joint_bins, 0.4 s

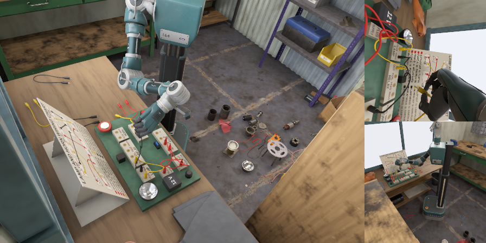R joints 39 -4 -49 91 -33 -115 12, 551 -19 958, -2 -72 -70, 100 -2 -1, 0, tips 18 35 107, 19 56 108, 7 44 65, -10 42 58, -21 41 53. Torso joints 724. Base. Camera 1211 182 1791, -67 -3 -74, -19 97 14

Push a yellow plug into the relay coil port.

132 134 122 96 135 143 136 0 128 128 128 128 128 128 128 128 128 128 128 128 128 128 128 128 128 128 128
